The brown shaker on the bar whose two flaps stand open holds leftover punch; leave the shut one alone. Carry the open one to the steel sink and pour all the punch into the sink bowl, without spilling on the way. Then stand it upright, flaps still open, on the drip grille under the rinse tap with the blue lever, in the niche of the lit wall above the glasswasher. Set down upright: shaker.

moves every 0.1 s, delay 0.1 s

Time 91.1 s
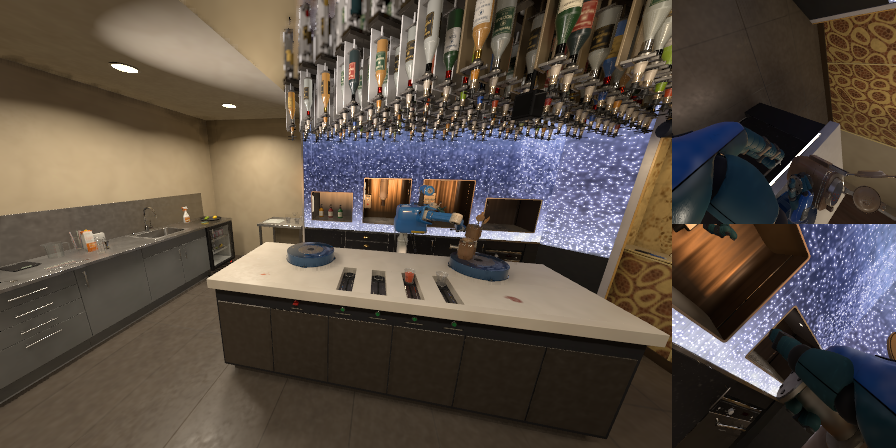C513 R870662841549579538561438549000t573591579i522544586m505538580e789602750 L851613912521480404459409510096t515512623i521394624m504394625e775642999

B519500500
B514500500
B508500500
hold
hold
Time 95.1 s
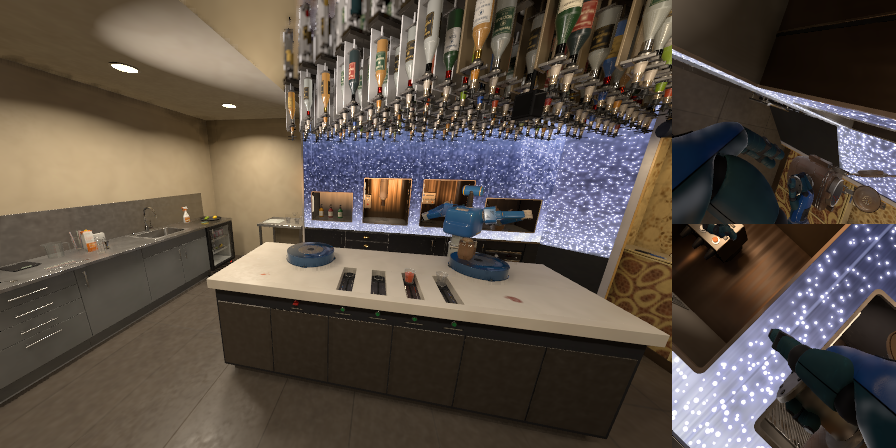C513 R999662936504579561505438579000t573591579i522544586m505538580e999602815 L938613970585480451465409476096t515512623i521394624m504394625e817642977

B538465527
B532470523
B523478517
B515486511
B507493505
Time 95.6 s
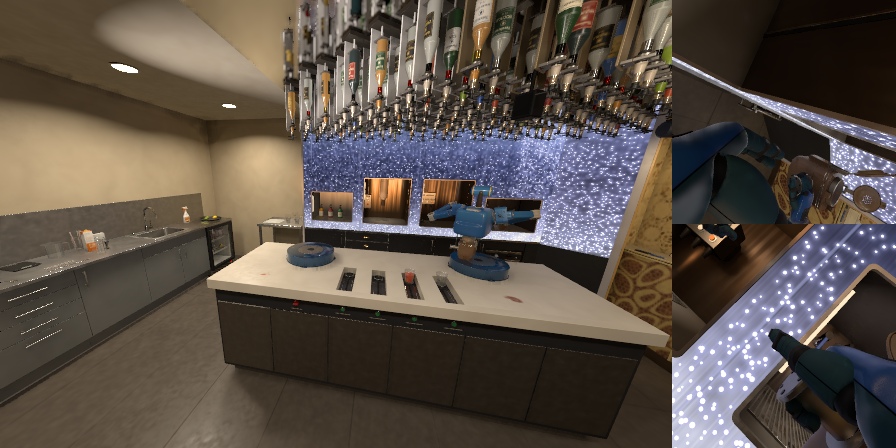C513 R999662943499579562499438579000t573591579i522544586m505538580e999602824 L952613971588481458468409473096t515512623i521394624m504394625e829643970

R493495500500500496500 B504494506
B506487514
B511476524
B516465533
B521457541
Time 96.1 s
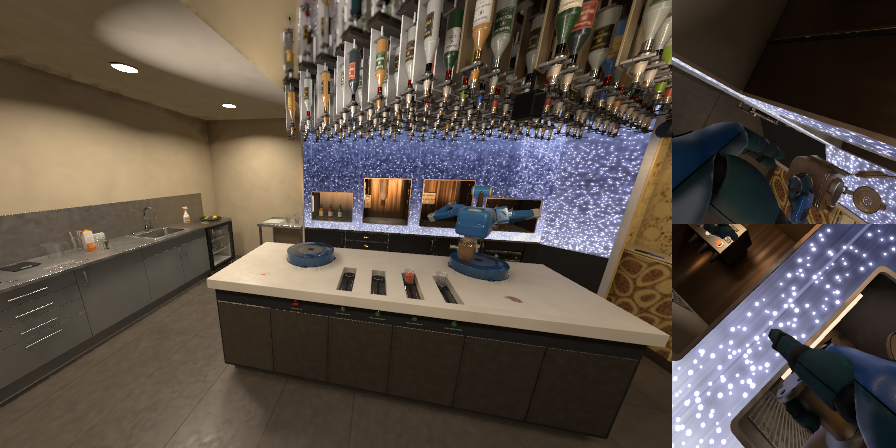C513 R999661948497579561493439579000t573591579i522544586m505538580e999602829 L949614973591479464468409472096t515512623i521394624m504394625e832642961

B526449549
B528445555
B531441559
B532440561
B533440561
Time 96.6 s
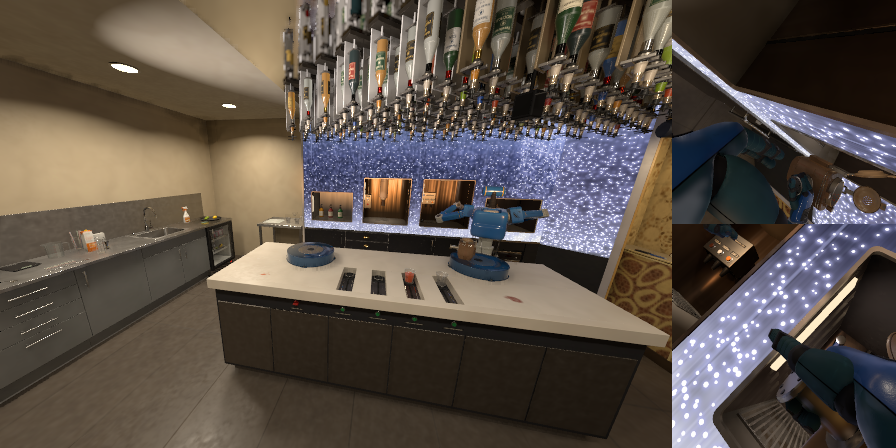C513 R999662957484578560478438575000t573591579i522544586m505538580e999602848 L962613967596481482475409466096t515512623i521394624m504394625e845642935

B532441561
B530444557
B527448552
B524454545
B518463536
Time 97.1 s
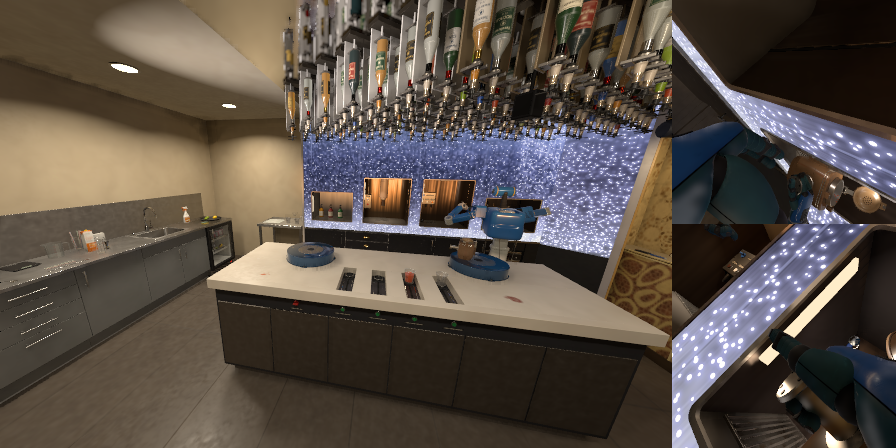C513 R999662972472578555464438570000t573591579i522544586m505538580e999602875 L971613968598481502483409462096t515512623i521394624m504394625e863642912

B513472528
B508482518
hold
hold
hold
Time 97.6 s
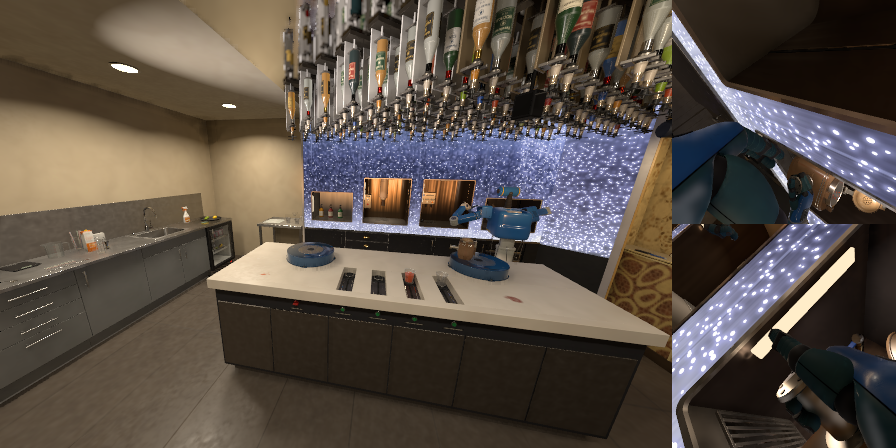C513 R999662976469579554460438568000t573591579i522544586m505538580e999602884 L974613968598481507485409461096t515512623i521394624m504394625e869643905

hold
hold
hold
R504501503501498498500
R503504509502495498500
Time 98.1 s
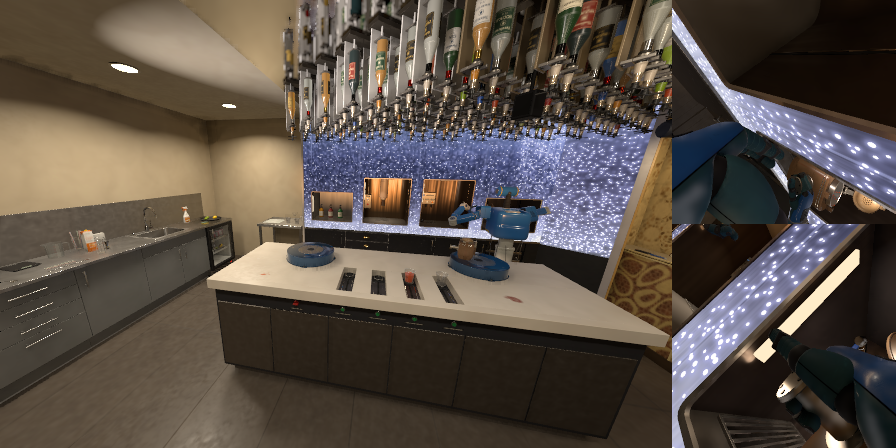C513 R999662976469579553459438567000t573591579i522544586m505538580e999603883 L973613968598480507485409461096t515512623i521394624m504394625e869642906

R504507516503493498500
R505509521503493498500
R505511523503492498500 L498499499
R507510529503493498500
R511508537503496498500e481576504
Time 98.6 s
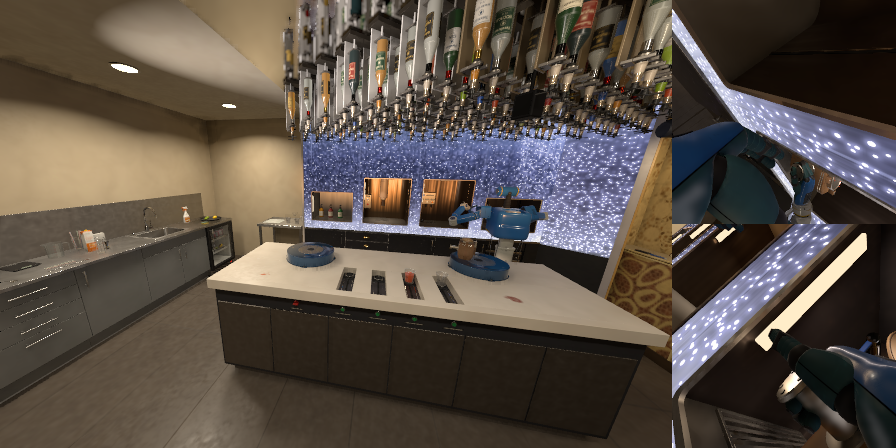C513 R999669988462577551451437560000t573591579i522544586m505538580e999626883 L972613968598480507485409461096t515512623i521394624m504394625e869642906

R512503542e475561515 L500498497
R511501542502500498500e474538524
R508497535e480516525
R504495524e487505519
R502495511e494500511
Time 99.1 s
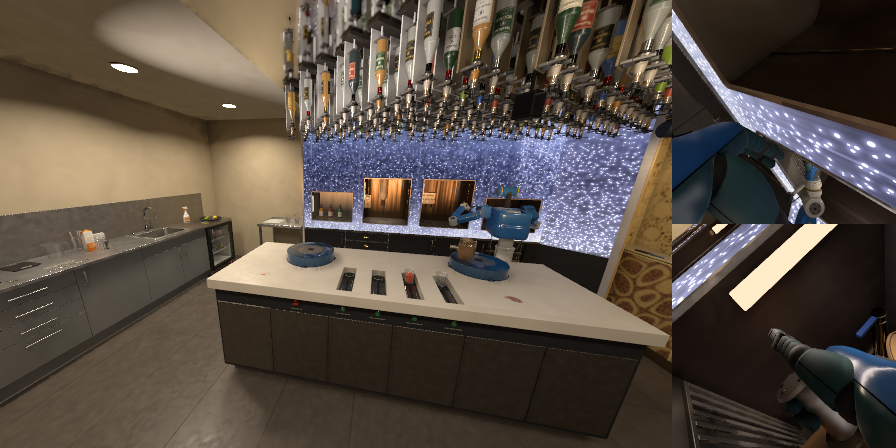C513 R999672999461577550451436559000t573591579i522544586m505538580e999646892 L972614968598480507485409461096t515512623i521394624m504394625e869642906

R501494502e499497505
Re501497502
Re501497502
Re501497502
Re501497502
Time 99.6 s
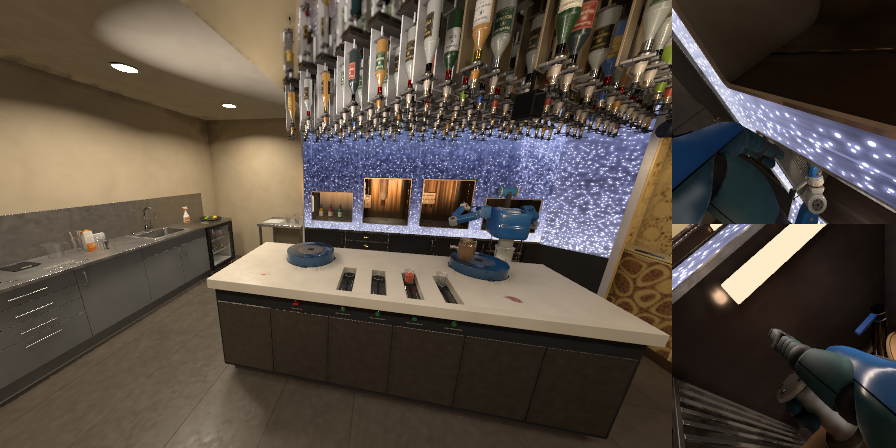C513 R999671999461577551451436559000t573591579i522544586m505538580e999646893 L972613968598480507484409461096t515512623i521394624m504394625e869642906

Re501497501
Re500497502
Re500497502
R500496501e498499504
R500497506e495500509
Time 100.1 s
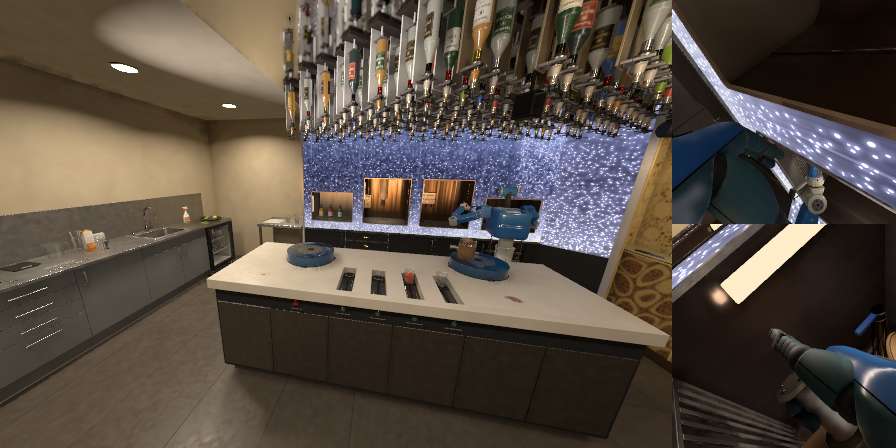C513 R999671999461577551451436559000t573591579i522544586m505538580e999646893 L972613968598480507484409461096t515512623i521394624m504394625e869642906

R499496517e489501517
R499496528502500498500e481502526
R498497535e475502532
R497499535e473500533
R497498531e474498530
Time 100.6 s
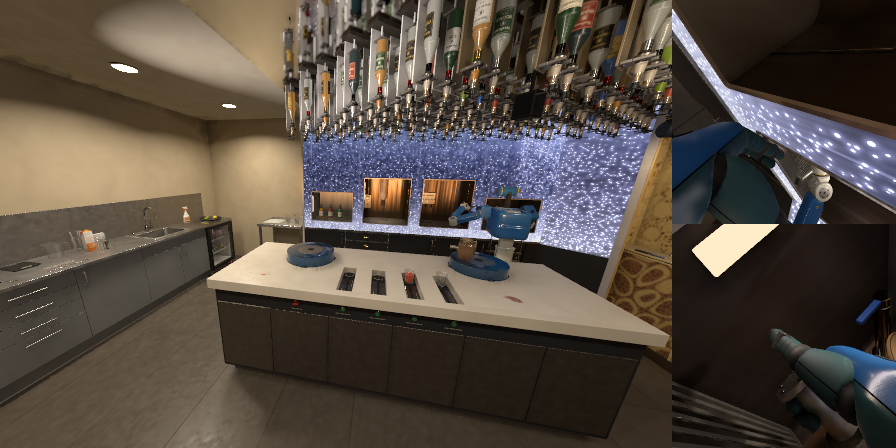C513 R999672999460576551451435558000t573591579i522544586m505538580e999648905 L972614968598480507485409461096t515512623i521394624m504394625e869642906

R497498526e475496526
R498499518e480497520
R498502509e486499512
R499503502e493501506
R501503499e495502503
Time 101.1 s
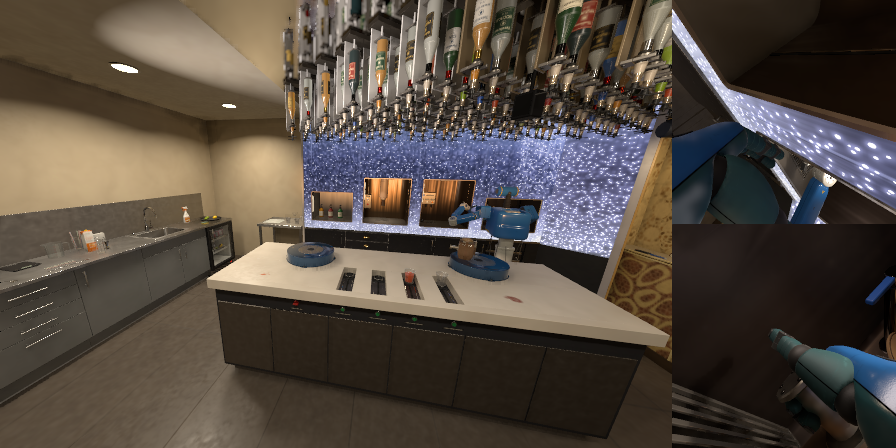C513 R999674999461576551450435558000t573591579i522544586m505538580e999648913 L972613968598480507484409461096t515512623i521394624m504394625e869642906

R501502497e497503502
R501501497e498501501
Re499500501
hold
hold
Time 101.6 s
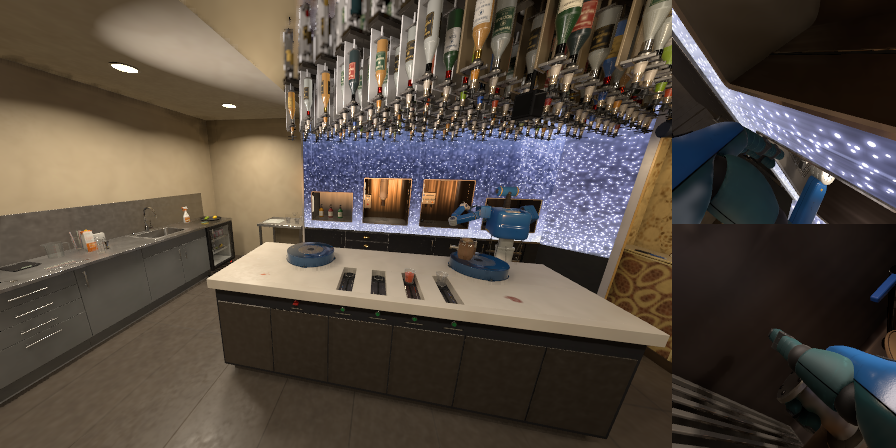C513 R999675999461576552450436558000t573591579i522544586m505538580e999649913 L972613968598480507484409461096t515512623i521394624m504394625e869642906

R501500498500500501500i500498495m500499494
Ri500505503m500506508
Ri500522513m500525523
Ri500532517m500537528
Rt496502501i501529511m500542522
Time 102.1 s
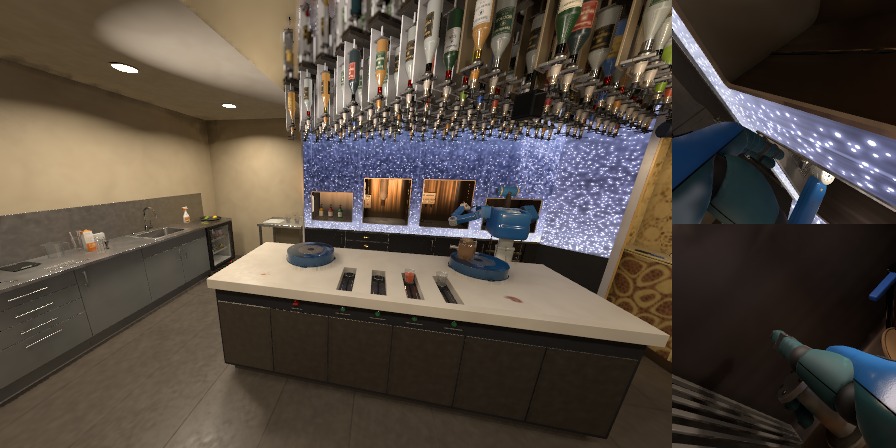C513 R999675999461576552451435558000t568594579i521562599m505559602e999649913 L972613967598480507484409461096t515512623i521394624m504394625e869642906

Rt495502500i502522506m500522509
Rt496502500i503516503m500511502
Rt496502500i503511503m500503500
R501499499500500500500i502506501
R502498499500501500500i501501500
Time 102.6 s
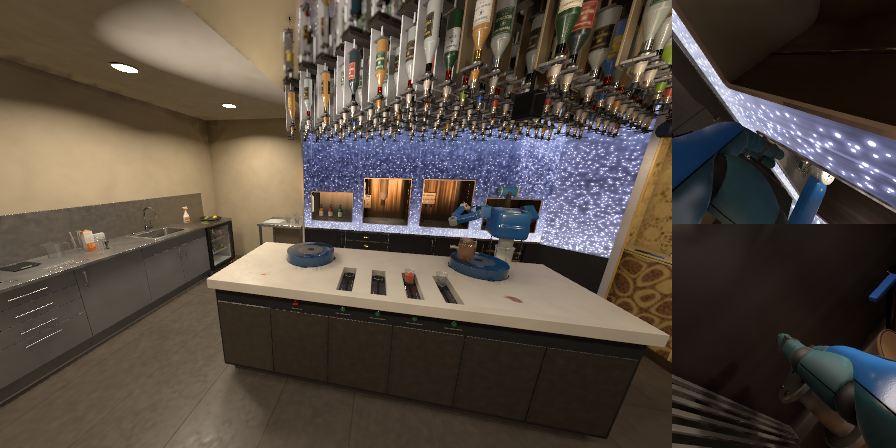C513 R999675999461576552451435558000t563596580i525589606m505584611e999649913 L972613967598480507484409461096t515512623i521394624m504394625e869642906

R503496499500503501500i500498500
R506493499499505501500i499496500
R508489499499505501500i499495500
R508485497500504501500t500500501i498494499
R507483494500503502500i499495499
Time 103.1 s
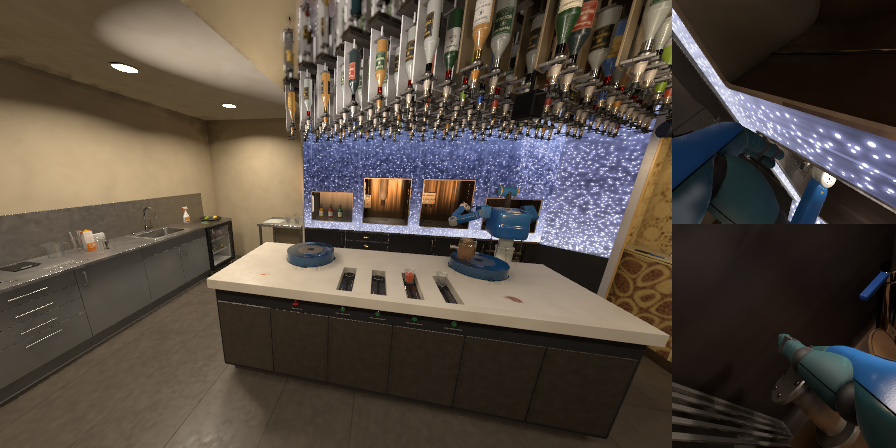C513 R999672999464576554455435562000t563596580i524584606m505584611e999647911 L972613968598480507484409461096t515512623i521394624m504394625e869642906

R508479490499502501500t501499500
R509476486
R510474482500500500500
R509475479t501500500
R505479470
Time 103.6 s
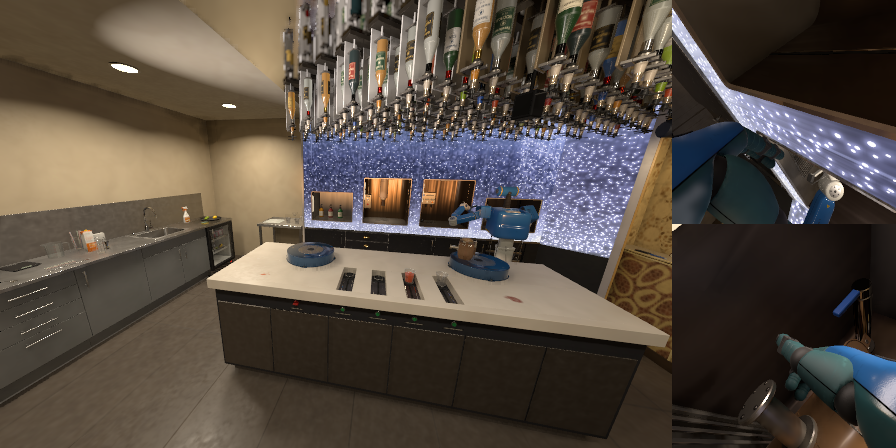C513 R999661999464576554457435563000t564595580i523581605m505584611e999639905 L972613968598480507484409461096t515512623i521394624m504394625e869642906

R500485462
R494492453
R491494449
R488495447
R488495447e519446477
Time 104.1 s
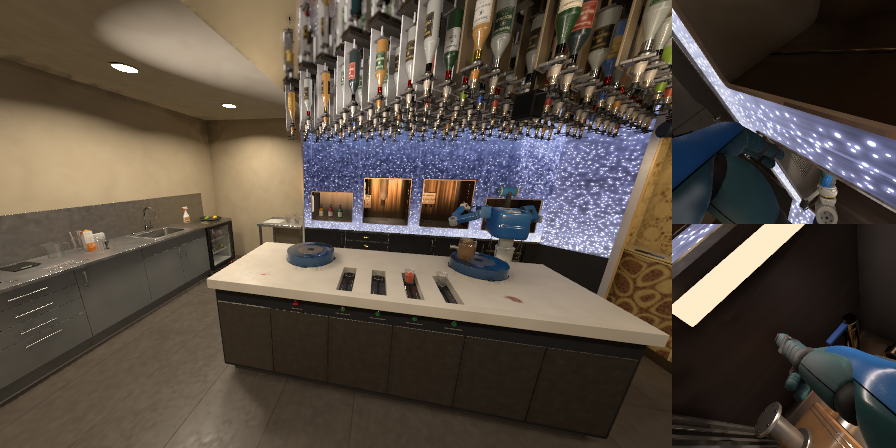C513 R999657999464576554457435563000t564596580i523581605m505584611e999622891 L972613967598480507484409461096t515512623i521394624m504394625e869642906

R489496446e514452477
R489497447
R489496447
R489496450
R492497460
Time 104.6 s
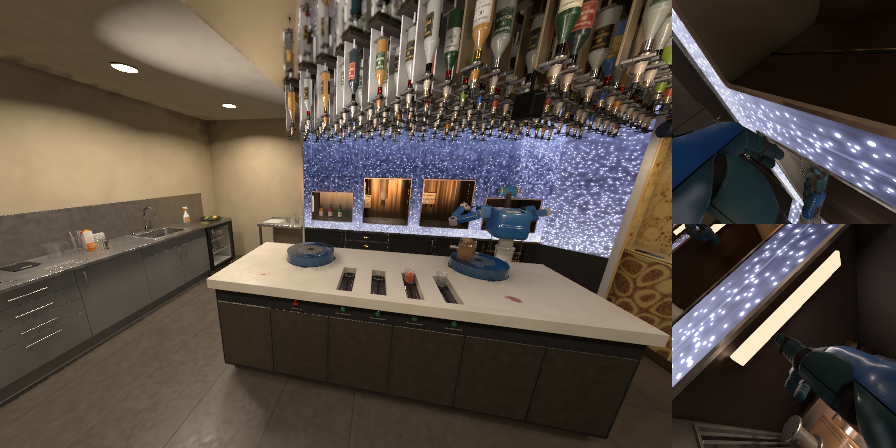C513 R999656977464576554458435563000t564596580i523581605m505584611e999604878 L972613967598480507484409461096t515512623i521394624m504394625e869642906

R494498472
R497499486
hold
R500499500500500500500
hold
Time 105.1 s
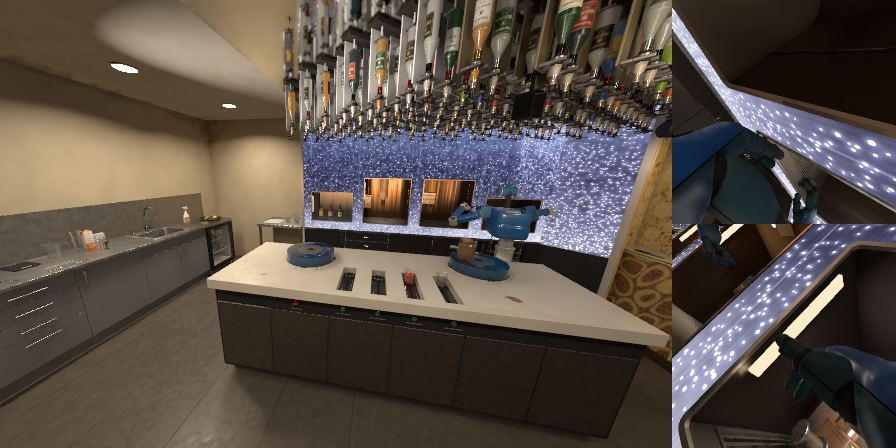C513 R999656970464576554457435563000t564596580i523581605m505584611e999602874 L972613968598480507484409461096t515512623i521394624m504394625e869642906

hold
hold
hold
hold
hold
hold
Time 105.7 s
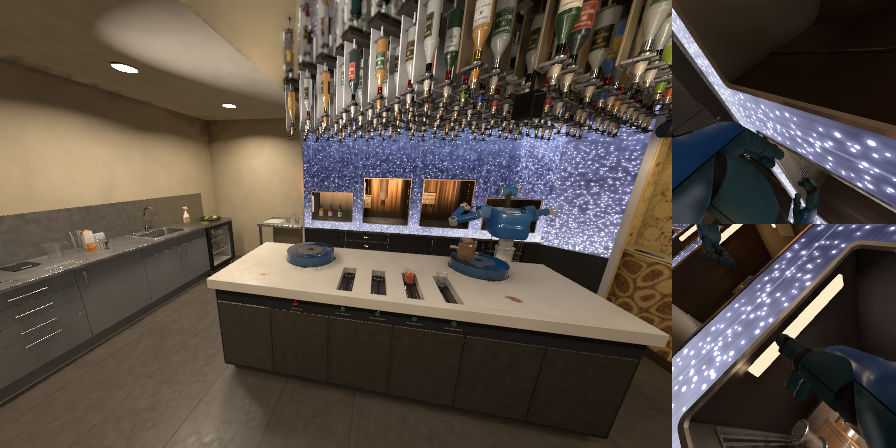C513 R999656970464576554457435563000t564596580i523581605m505584611e999602874 L972613967598480507484409461096t515512623i521394624m504394625e869642906

hold
hold
hold
hold
hold
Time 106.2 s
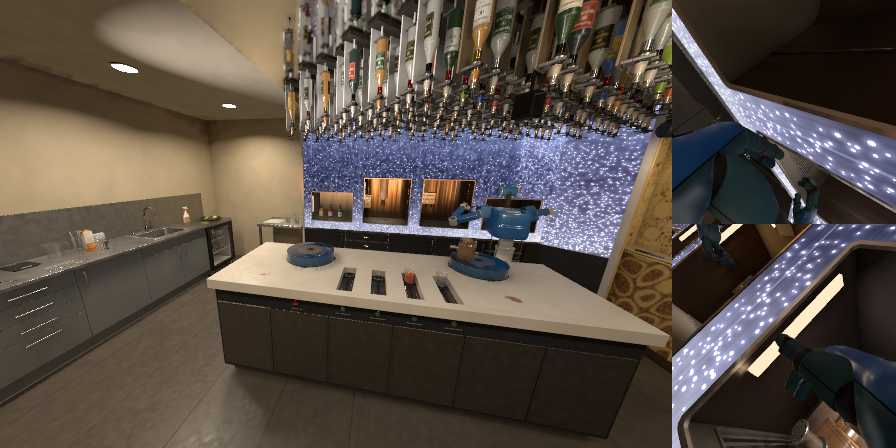C513 R999656970464576554457435563000t564596580i523581605m505584611e999602874 L972613967598480507484409461096t515512623i521394624m504394625e869642906

done
